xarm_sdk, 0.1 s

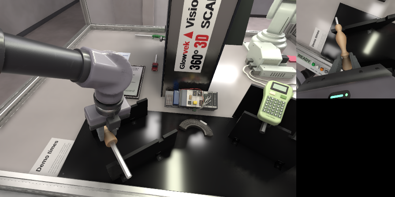R 500 -336 152, 5 21 -98, 61 -78 -14, 30. Camera 232 -495 593, 71 7 -70, 11 -99 1
arm.set_servo_cartesian([500.2, -336.1, 152.2, -172.0, -9.5, 36.9])
arm.set_gripper_position(234)

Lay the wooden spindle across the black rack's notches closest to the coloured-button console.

arm.set_servo_cartesian([503.1, -334.3, 146.1, -172.0, -9.6, 36.9])
arm.set_gripper_position(0)
